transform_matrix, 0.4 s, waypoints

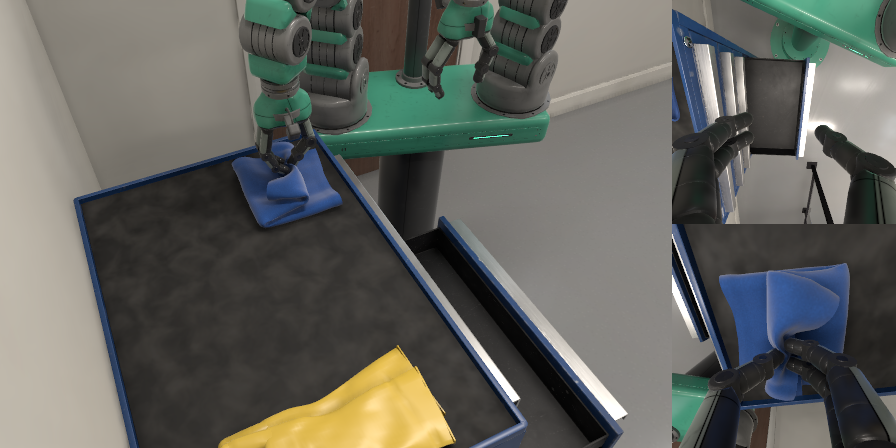R 409 -329 1016, 0 0 -100, 24 -97 0, 0, tips 0 -8 144, 12 8 146, -12 8 146. L 345 -24 1110, 0 0 -100, -31 95 0, 68, tips 0 43 146, 12 -42 147, -12 -42 147. Camera 1219 -329 1689, -69 7 -72, 12 99 -2
right matrix: 0.972 0.237 -0.003 0.409 0.237 -0.972 -0.003 -0.329 -0.004 0.002 -1.000 1.016; gripper: 0.000; thumb: 0.000 -0.008 0.144; index: 0.012 0.008 0.146; middle: -0.012 0.008 0.146
left matrix: -0.951 -0.309 -0.001 0.345 -0.309 0.951 -0.001 -0.024 0.002 0.000 -1.000 1.110; gripper: 0.068; thumb: 0.000 0.043 0.146; index: 0.012 -0.042 0.147; middle: -0.012 -0.042 0.147

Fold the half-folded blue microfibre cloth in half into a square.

right matrix: 0.971 0.237 -0.006 0.410 0.237 -0.971 0.004 -0.327 -0.005 -0.005 -1.000 1.016; thumb: 0.000 0.017 0.129; index: 0.012 -0.013 0.135; middle: -0.012 -0.013 0.135
left gripper: 0.067; thumb: 0.000 0.042 0.146; index: 0.012 -0.040 0.147; middle: -0.012 -0.040 0.147
